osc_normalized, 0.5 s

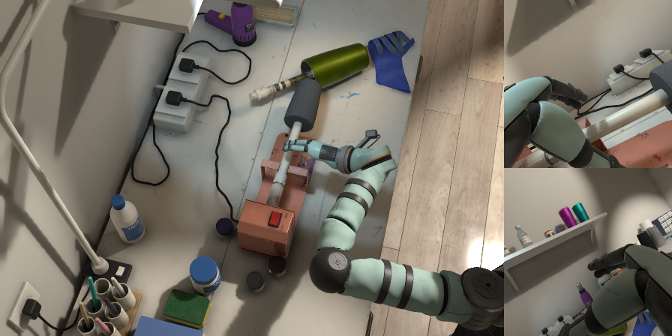R 496 -115 308, 33 94 -5, 91 -30 29, 81, tips 13 -10 103, 18 89 104, 3 89 105. L 673 324 112, 53 16 -83, -53 -70 -48, 81, tips 16 10 104, 18 -90 104, 4 -90 105. Camera -51 797 1566, 45 -20 -87, -50 -87 -5

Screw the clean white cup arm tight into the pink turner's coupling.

[0.000, 0.000, 0.000, 0.000, 0.000, 0.000, -1.00, 0.000, 0.000, 0.000, 0.000, 0.000, 0.000, 0.000, 0.000, 0.000, 0.067, -0.084, 0.057, 0.151, 0.077, -0.001, -1.00, 0.000, 0.000, 0.000, 0.000, 0.000, 0.000, 0.000, 0.000, 0.000]
